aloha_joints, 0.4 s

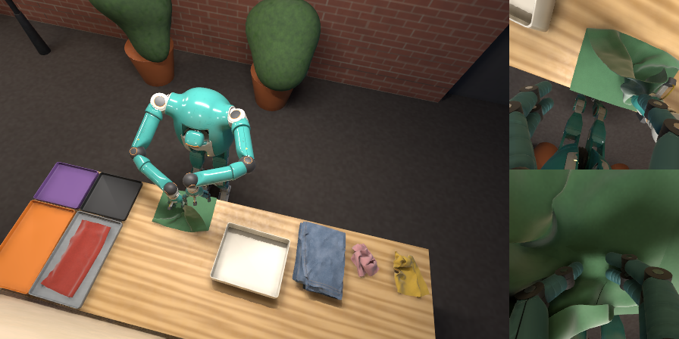R joints 73 26 -68 78 -109 86 -26, 479 -29 818, 0 1 -100, 0 -100 -1, 28, tips 0 -23 146, 12 22 147, -12 22 147. L joints 93 47 -64 85 -86 101 -13, 501 133 1049, -1 1 -100, 33 -94 -2, 108, tips 0 65 145, 12 -61 147, -12 -60 147. Torso joints 486. Base. Camera 1027 499 2483, -48 -6 -87, -23 97 5
[1.621, 0.825, -1.108, 1.478, -1.500, 1.760, -0.229, 0.86, 0.000, 0.065, 0.145, 0.012, -0.061, 0.147, -0.012, -0.060, 0.147, 1.279, 0.455, -1.188, 1.355, -1.908, 1.494, -0.450, 0.22, 0.000, -0.023, 0.146, 0.012, 0.022, 0.147, -0.012, 0.022, 0.147, 0.486, 0.000, 0.000, 0.000]

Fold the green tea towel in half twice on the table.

[1.620, 0.829, -1.104, 1.481, -1.499, 1.757, -0.227, 0.83, 0.000, 0.060, 0.146, 0.012, -0.061, 0.147, -0.012, -0.061, 0.146, 1.274, 0.455, -1.194, 1.354, -1.914, 1.490, -0.450, 0.23, 0.000, -0.023, 0.145, 0.012, 0.024, 0.147, -0.012, 0.024, 0.148, 0.486, 0.000, 0.000, 0.000]
